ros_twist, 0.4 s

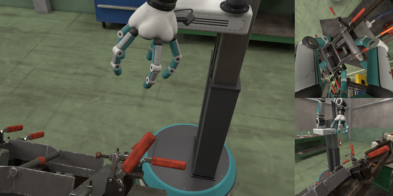R 162 540 1249, 25 9 -96, 15 98 13, 108, tips 0 -66 147, 57 -18 147, 35 48 147, -35 48 147, -57 -18 147. Camera 46 1046 1603, 15 -74 -66, -98 -20 0

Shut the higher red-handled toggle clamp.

twist: {linear: {x: -0.131, y: 0.143, z: -0.110}, angular: {x: 0.14, y: -0.31, z: -0.22}}
gripper: {position: 0.077}
thumb: {thumb_x: 0.000, thumb_y: 0.025, thumb_z: 0.000}
index: {index_x: -0.030, index_y: 0.012, index_z: 0.000}
middle: {middle_x: -0.020, middle_y: -0.027, middle_z: 0.000}
ring: {ring_x: 0.018, ring_y: -0.027, ring_z: 0.000}
little: {little_x: 0.029, little_y: 0.012, little_z: 0.000}
